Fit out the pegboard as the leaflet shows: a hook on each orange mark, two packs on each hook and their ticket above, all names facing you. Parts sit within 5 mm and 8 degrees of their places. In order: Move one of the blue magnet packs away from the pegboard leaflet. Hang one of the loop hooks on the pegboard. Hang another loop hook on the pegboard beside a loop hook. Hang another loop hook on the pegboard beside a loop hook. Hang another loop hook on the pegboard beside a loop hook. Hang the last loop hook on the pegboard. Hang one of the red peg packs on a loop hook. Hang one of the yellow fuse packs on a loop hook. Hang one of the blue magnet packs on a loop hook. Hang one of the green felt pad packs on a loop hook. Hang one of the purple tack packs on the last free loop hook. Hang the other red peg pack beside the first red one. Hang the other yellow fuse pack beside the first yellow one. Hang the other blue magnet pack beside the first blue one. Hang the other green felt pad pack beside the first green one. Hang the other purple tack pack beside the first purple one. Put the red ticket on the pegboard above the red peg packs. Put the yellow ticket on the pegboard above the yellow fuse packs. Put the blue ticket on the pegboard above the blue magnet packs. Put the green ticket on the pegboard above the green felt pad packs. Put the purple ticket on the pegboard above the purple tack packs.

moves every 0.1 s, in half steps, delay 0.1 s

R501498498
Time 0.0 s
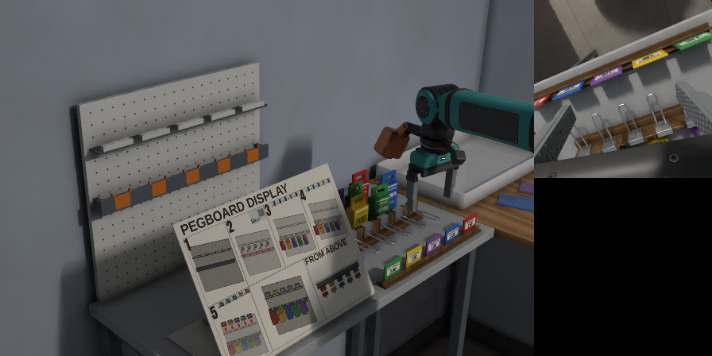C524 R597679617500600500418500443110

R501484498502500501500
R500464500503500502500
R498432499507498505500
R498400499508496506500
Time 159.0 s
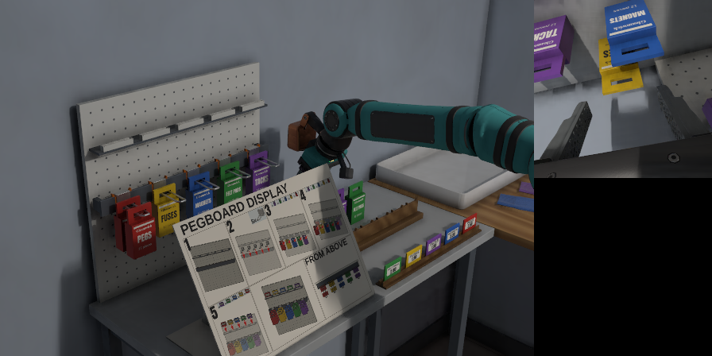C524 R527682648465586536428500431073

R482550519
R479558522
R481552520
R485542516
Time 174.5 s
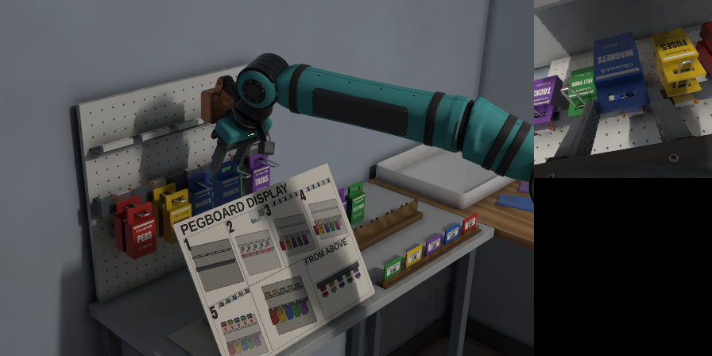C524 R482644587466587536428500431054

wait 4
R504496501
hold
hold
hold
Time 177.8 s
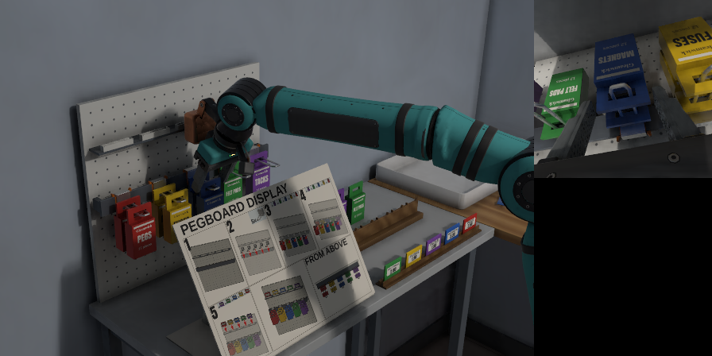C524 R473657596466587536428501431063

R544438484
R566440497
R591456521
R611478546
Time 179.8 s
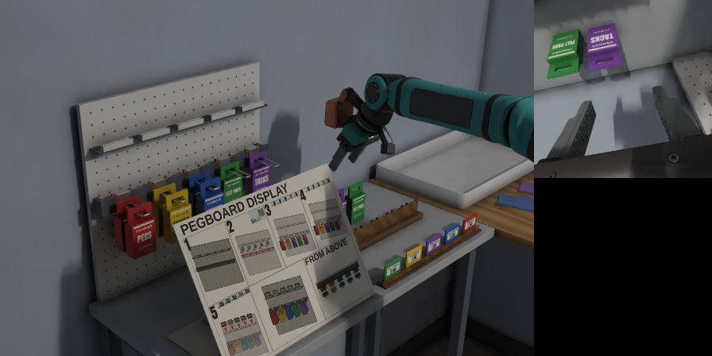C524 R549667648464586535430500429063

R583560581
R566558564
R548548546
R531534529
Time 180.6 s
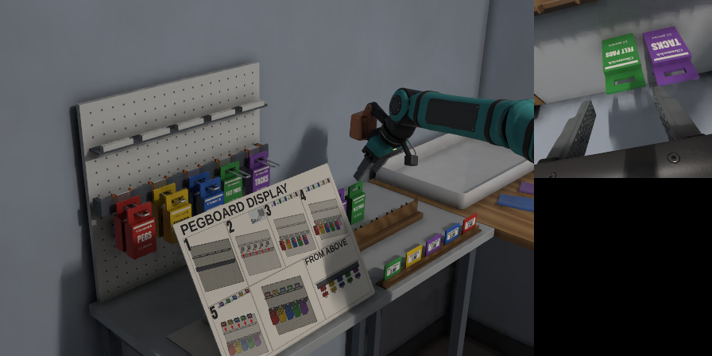C524 R567681665465587535430500429063

hold
hold
R497498497
R496498496
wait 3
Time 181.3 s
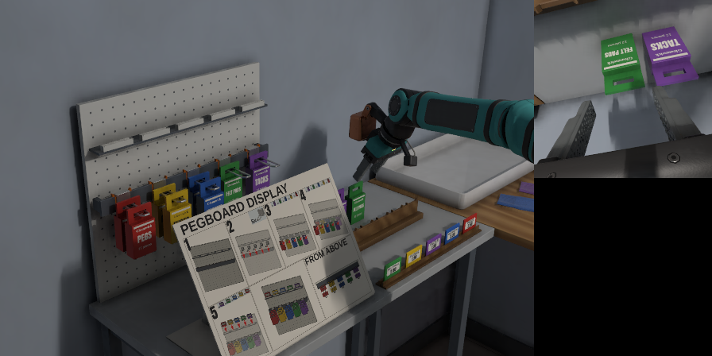C524 R566681665465587536430500429063

hold
R493512504
R486530511
R477550520499500501500
R473560524
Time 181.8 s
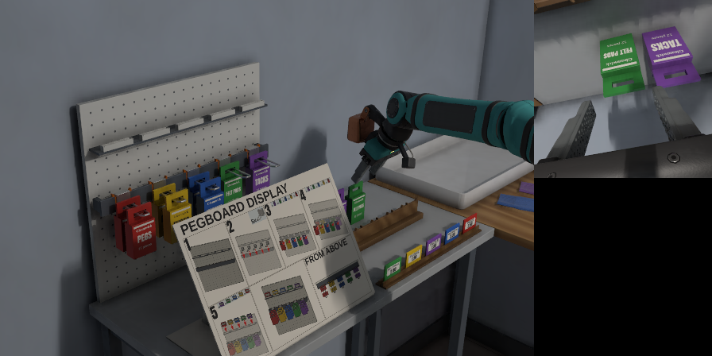C524 R565684666465587536430500429063

R476556521
R480544517
R489526508
hold
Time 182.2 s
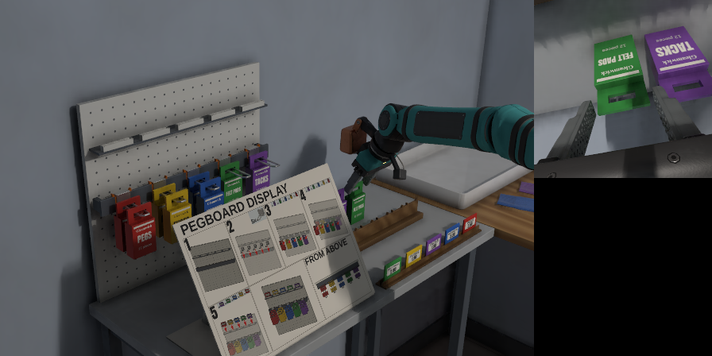C524 R561693670464587535430499429063

hold
hold
hold
R500496497500500500484
hold
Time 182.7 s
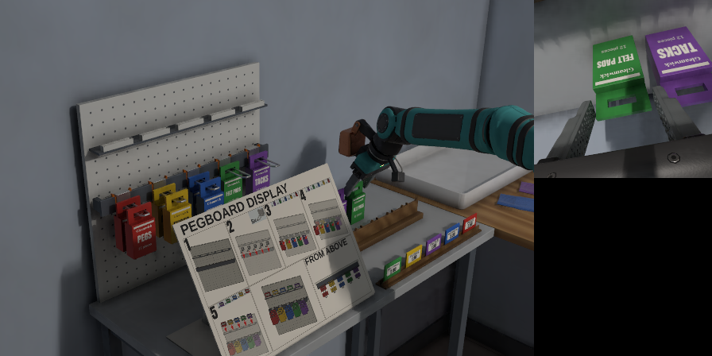C524 R561694670464587535430499429063

hold
hold
R501486499
R501466499500500500492
R504436501
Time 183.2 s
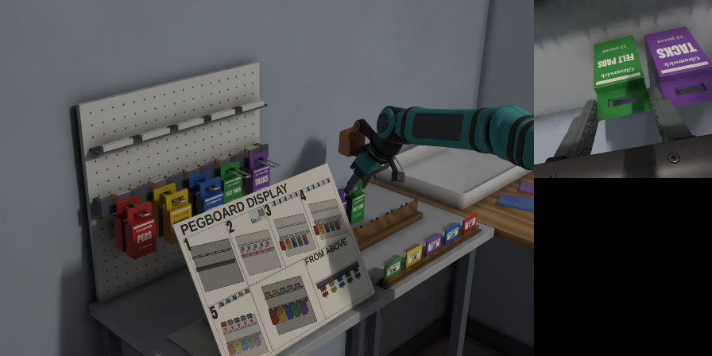C524 R561694670464587535430499429054

R510404507
R513380504
R508364500
R496364482
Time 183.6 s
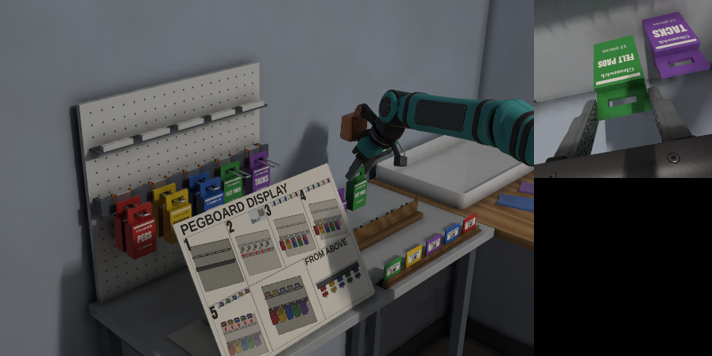C524 R561684671464587535430499429054

R475376460
R454394436
R437412416
R424428401
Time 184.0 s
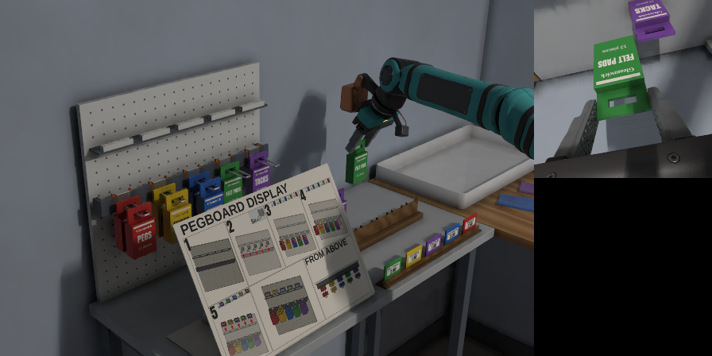C524 R560664668464587535430499429054

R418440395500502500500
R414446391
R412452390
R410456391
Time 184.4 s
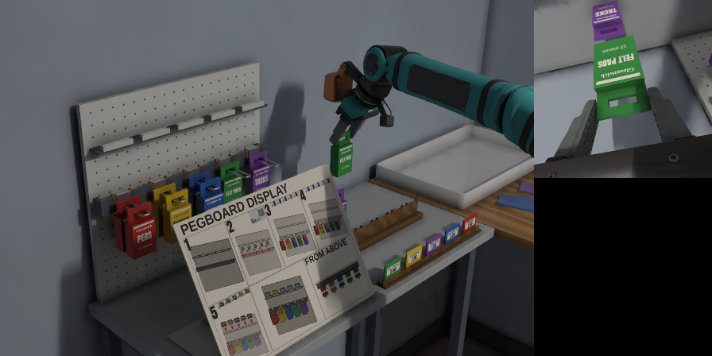C524 R549653653465587535429500430054

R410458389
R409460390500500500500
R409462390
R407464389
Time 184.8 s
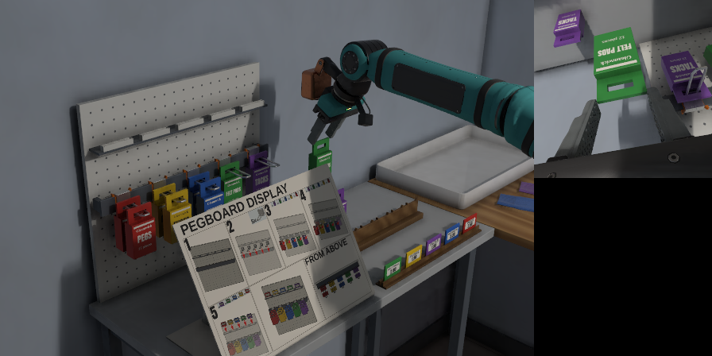C524 R533646634465587536429500430046

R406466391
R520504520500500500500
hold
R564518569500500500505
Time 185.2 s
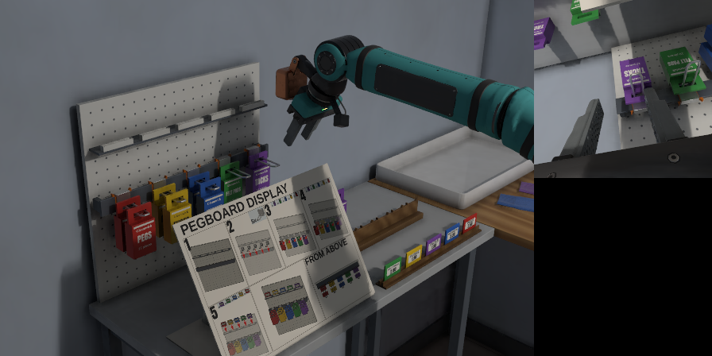C524 R520641620466587536429501430046

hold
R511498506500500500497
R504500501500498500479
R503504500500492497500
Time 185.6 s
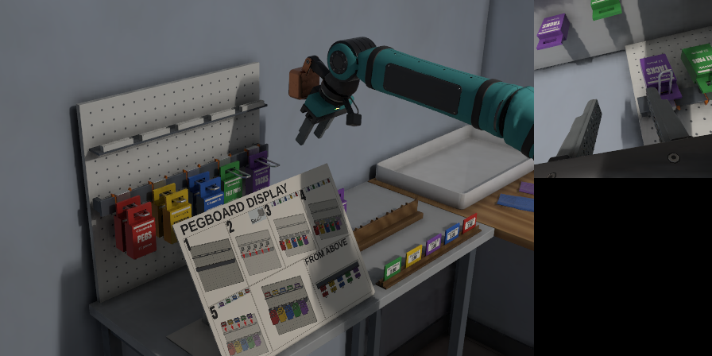C524 R527643628465587536429500430048

R503510500500484494500
R503518497500474492500
R506524497499466487500
R506526498500460484500
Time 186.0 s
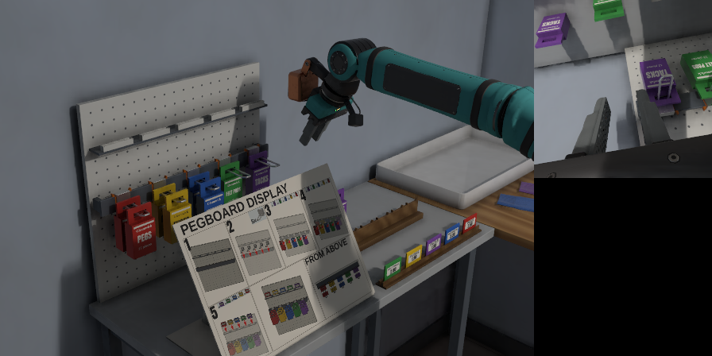C524 R527645628465588533434502425030

R505526496500456484500
R505526497500454483500
R504526495501452483500
R504526495499452482500
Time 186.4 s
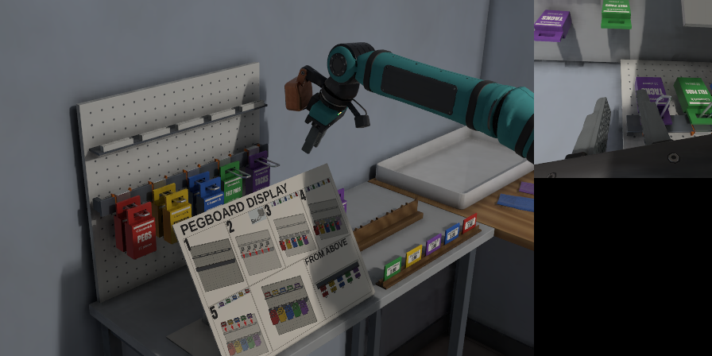C524 R528650628466591526453507412030

R505524496499454483500
R507524495500454483500
R507522496499454484500
R507524496500454482500
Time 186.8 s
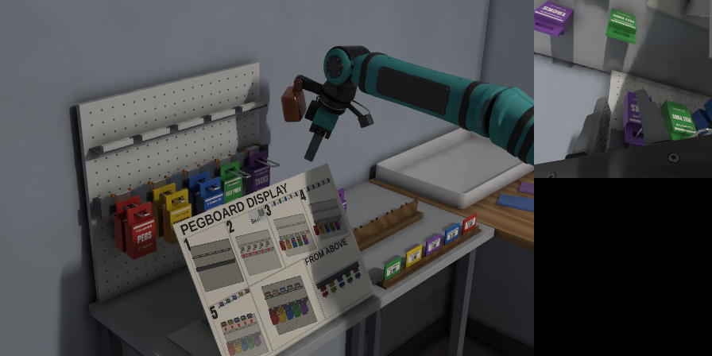C524 R529654627470594517477510403030

R506524497499454482500
R506524499500454482500
R506522498499454482500
R506522498499454482500
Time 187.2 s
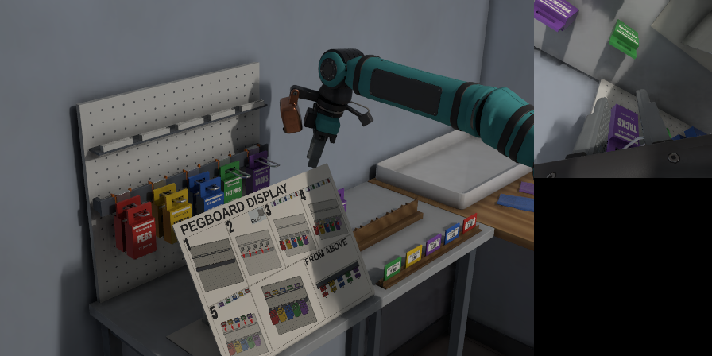C524 R529658627475596511500511401030

R506522499500454484500
R506524499499454484500
R507524497500454484500
R506526500500454481500
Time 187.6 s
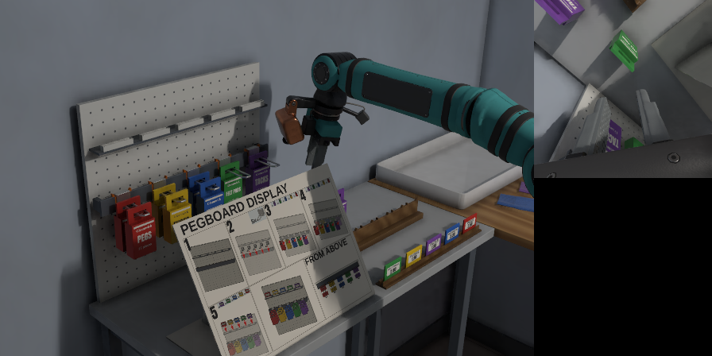C524 R530662627483598505529510405030

R506526500498454482500
R506528501499454482500
R506530501500456484500
R503532502501460484500
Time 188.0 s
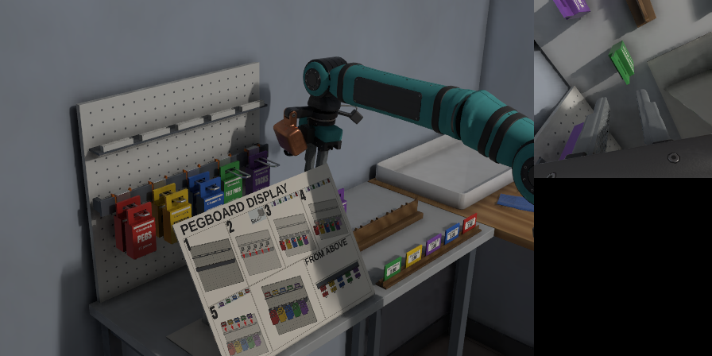C524 R531666627491600501553505415030

R502538504499466487500
R499550507500476490500
R498560509500486494500
R497558509
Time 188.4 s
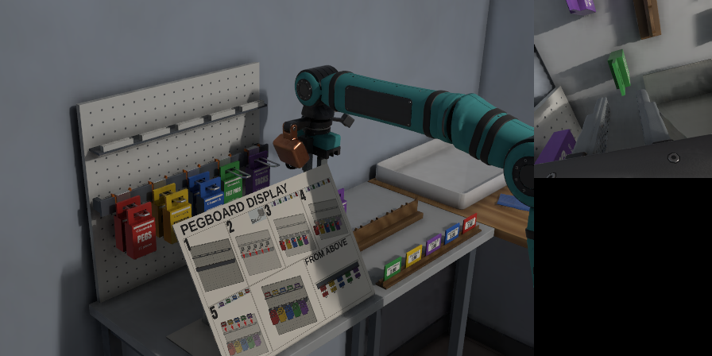C524 R531672628498600500568501426030

R497548506
hold
R501512501
hold
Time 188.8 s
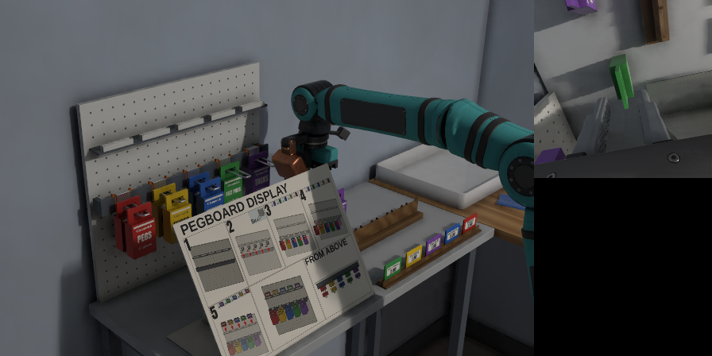C524 R530681629500600500571500429030

hold
hold
R501498499
hold
hold
R503498500
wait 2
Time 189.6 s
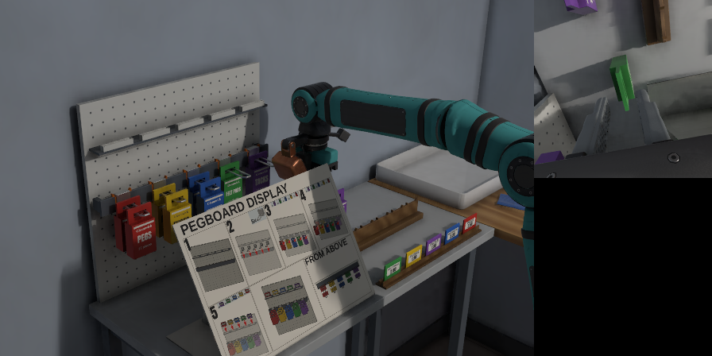C524 R530682630500600500571500429030

hold
R499516496
R493536493501500501500
R493554493
R494560494
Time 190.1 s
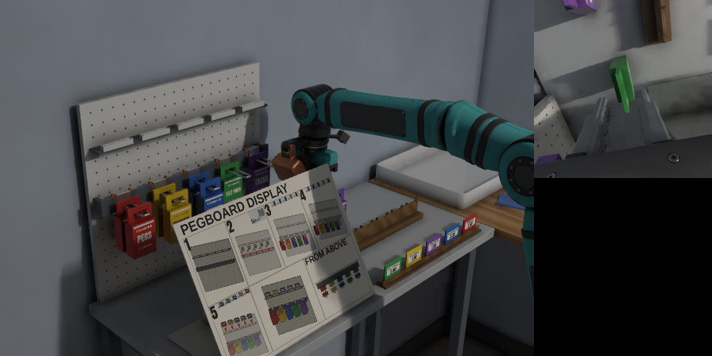C524 R530683630500600500571500429030

R497556497
R500546497
R500530497
hold
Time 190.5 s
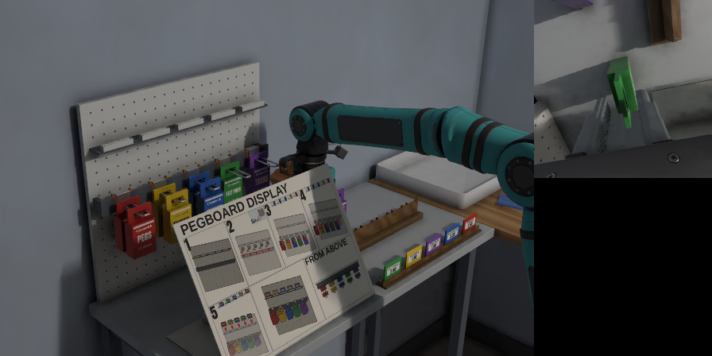C524 R529693629500600500571501429030

hold
hold
hold
R503498500500500500470
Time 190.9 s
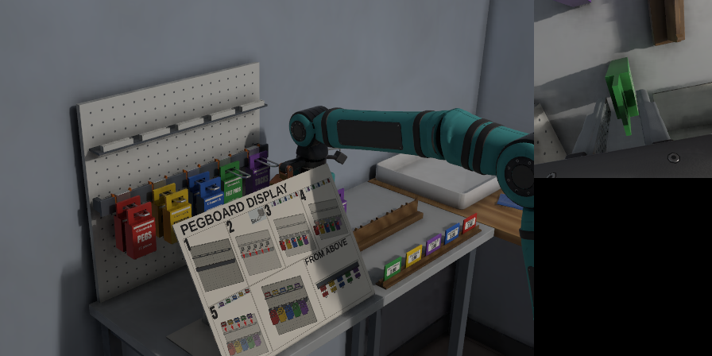C524 R529695629500600501571501429030

hold
hold
hold
R501494499
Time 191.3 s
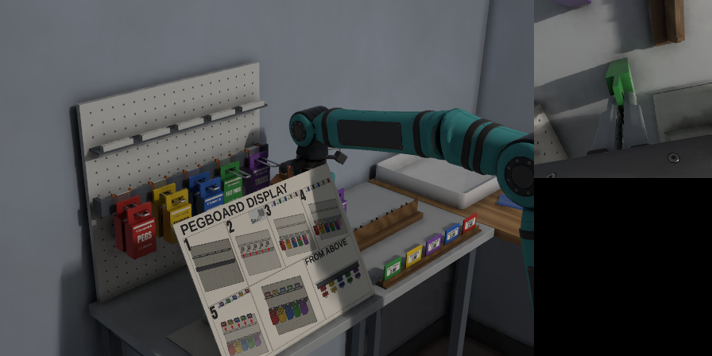C524 R529695629500600500571501429005

R501478499
R504458501
R517448511500502500500
R530450524500504500500
R534472528
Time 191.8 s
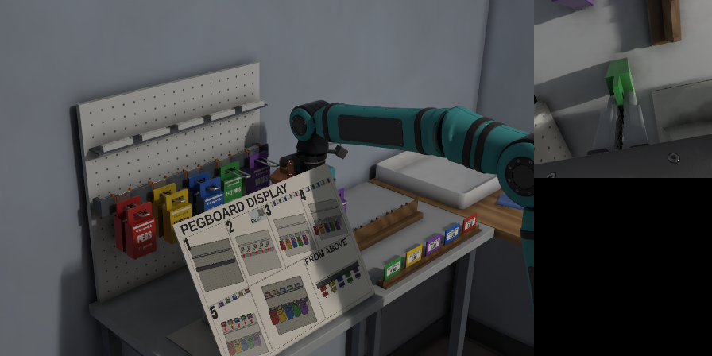C524 R530691629500600501571501429004

R528492528
R517504517
hold
hold
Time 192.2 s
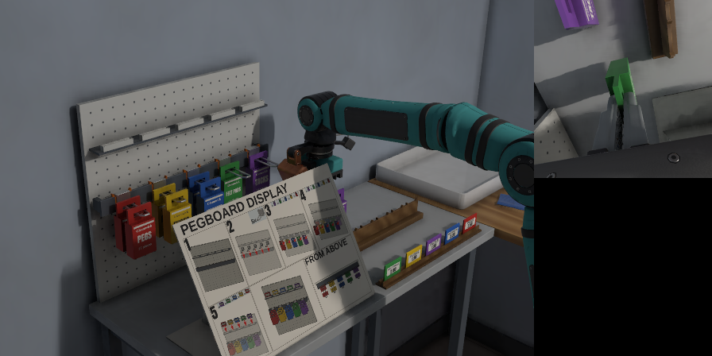C524 R534688634500600500569500428004

R503498500
hold
hold
R501508499
R501520499
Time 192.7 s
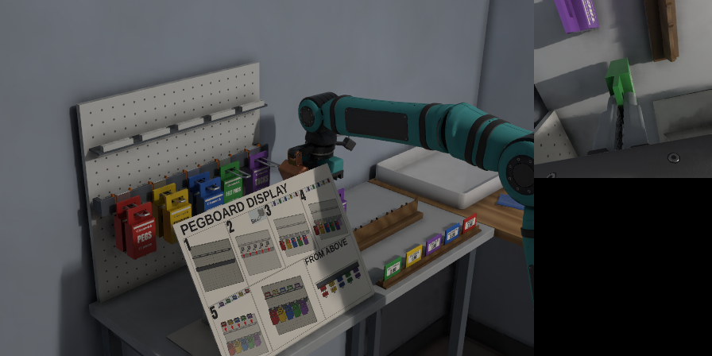C524 R534689634500600500569500428004

R500528500
R500528500
R501524499
R501518499
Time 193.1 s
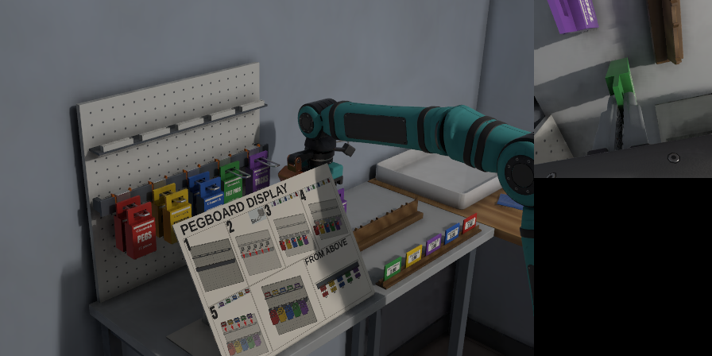C524 R534693634500600500569500428004

R501512499
hold
hold
hold
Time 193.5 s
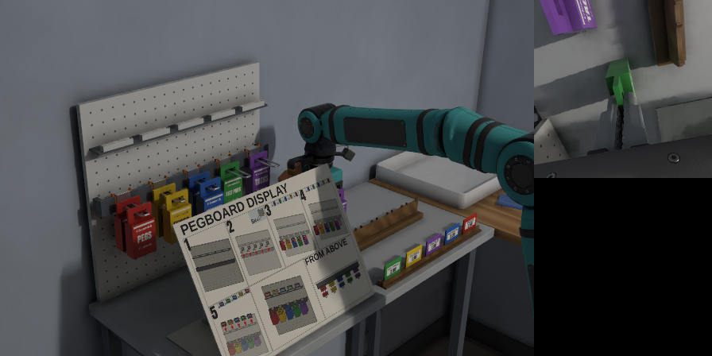C524 R534695634500600500569500428004

R503498500500500500540
R503498500500500500540
R501498499500500500540
R501496499500500500534
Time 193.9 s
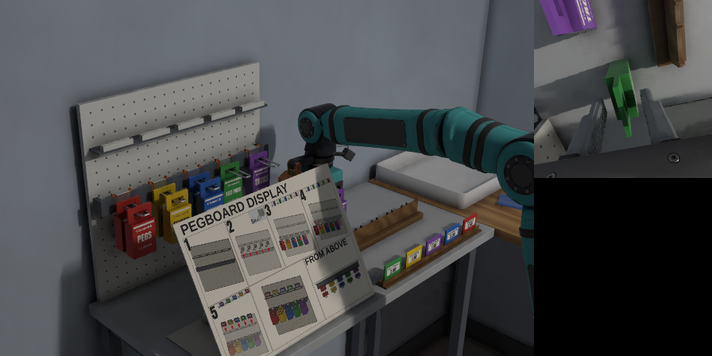C524 R534695634500600500569500428046

hold
hold
R501494499
R501478499
R501460499
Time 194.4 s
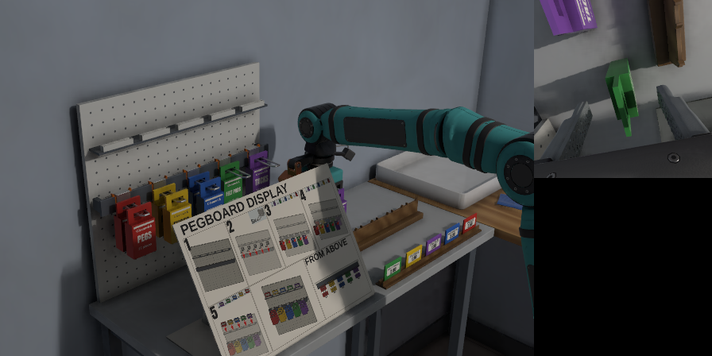C524 R534695634500600500569500428072

R504446496500504503500
R507444493500510503500
R508454491500522508500
R507466493500532511500
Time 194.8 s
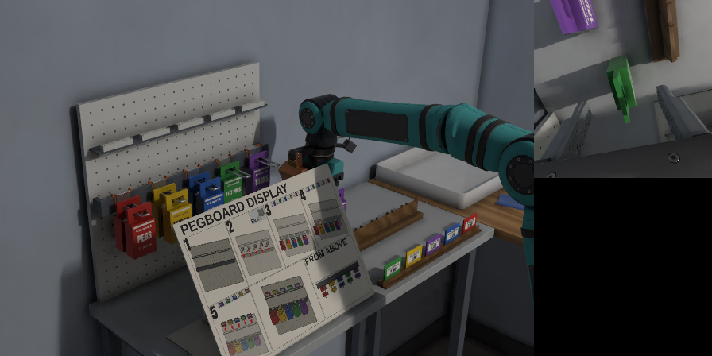C524 R534690634499600500569501427072

R504480493500540516500
R502486494500544516500
R502490494500546517500
R502490497500546519500
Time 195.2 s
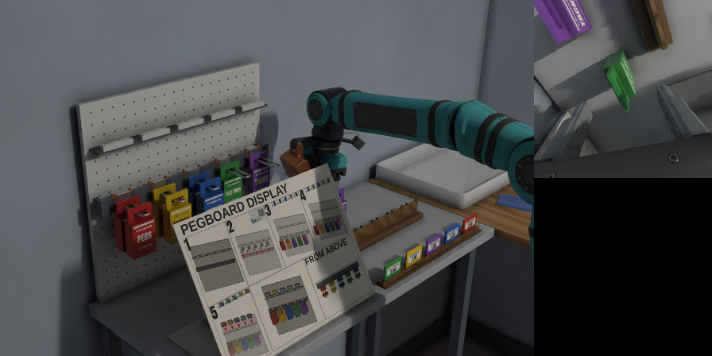C524 R535685633492600501553505415072

R502492496501548519500
R501492498501548518500
R501490496502548518500
R503492497501546519500
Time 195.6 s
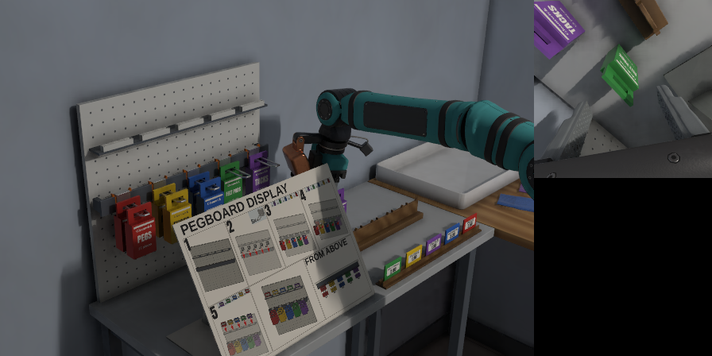C524 R535684633483599504529509405072

R502494498502546519500
R502492498501546518500
R502492498500546518500
R502492498500546518500
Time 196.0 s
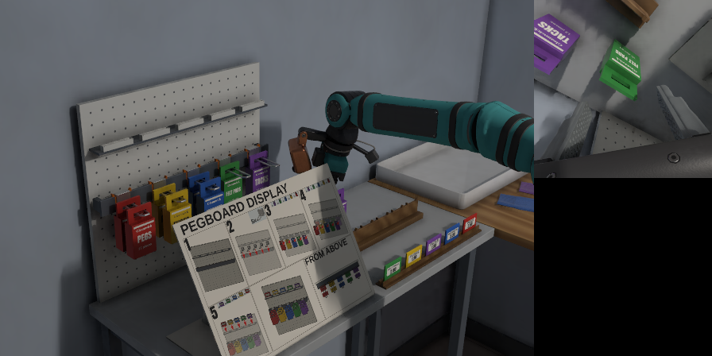C524 R535683633477597509506511401072

R502494498501546518500
R502492498502548518500
R502492498501548518500
R503494497500548518500
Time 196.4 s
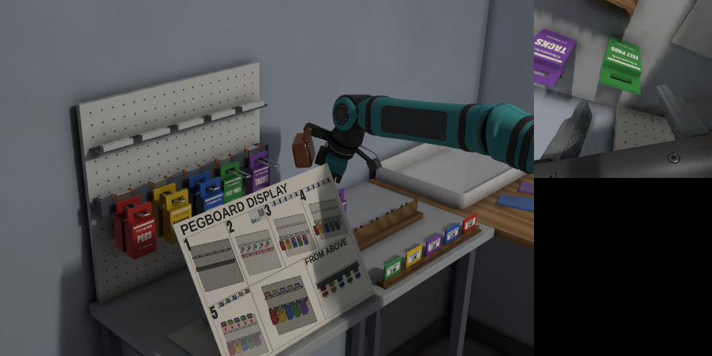C524 R536682633470594517476510403072

R503494497502546518500
R505492496501546519500
R505494497502546519500
R506494499501544518500
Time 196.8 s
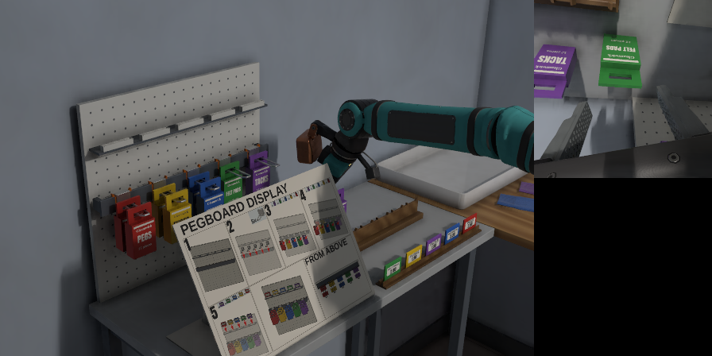C524 R536682632466591525452507413072

R508494497501540516500
R508496494499534513500
R511500488502524509500
R516506482501516504500
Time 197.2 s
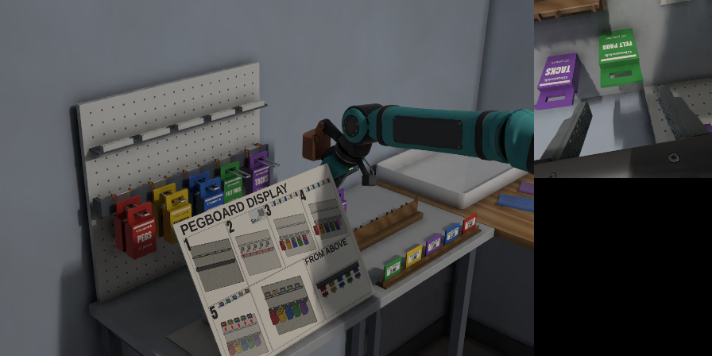C524 R537681632465588533433501426072

R514504483
hold
hold
hold
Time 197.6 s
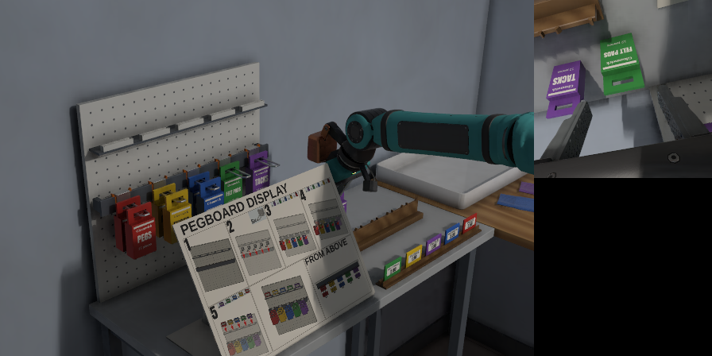C524 R539682630466587536428500431072

hold
R494512506
R486530512499498501500
R479548519
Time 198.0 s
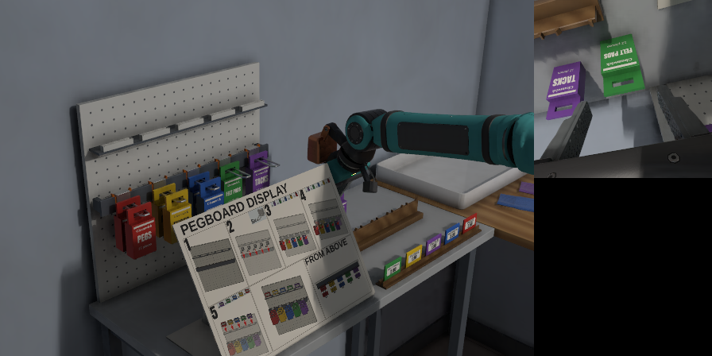C524 R538683630466587536428500431072

R475556523
R479550522
R483540517501500501500
R490526510
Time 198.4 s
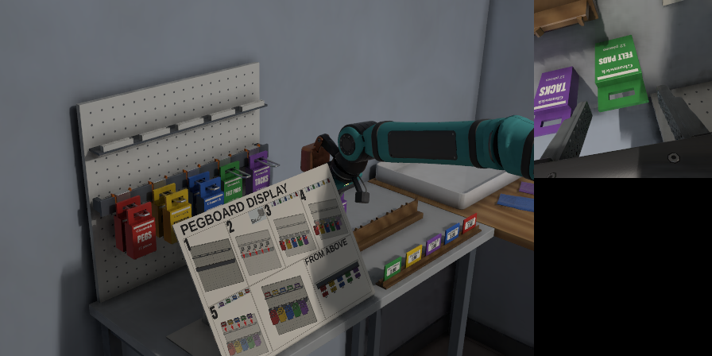C524 R535690633465587535428500430072

hold
hold
hold
hold
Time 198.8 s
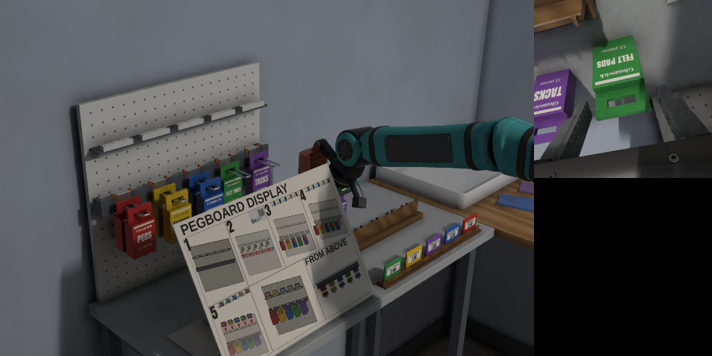C524 R534694635465586536428500430072

R501498499500500500476
hold
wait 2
R501494499
R501476499500500500492
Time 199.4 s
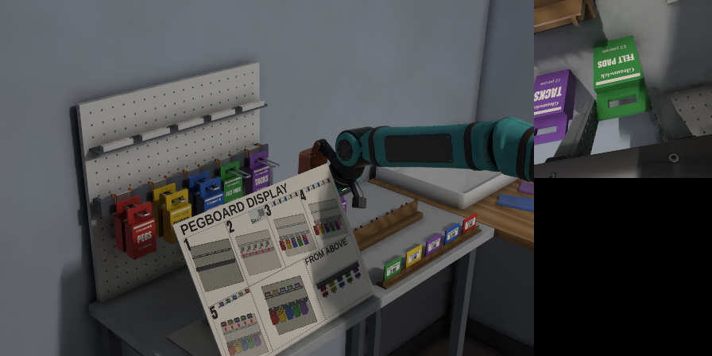C524 R534694635465586536428500430054

R503452500
R503418506
R500390511
R492370506
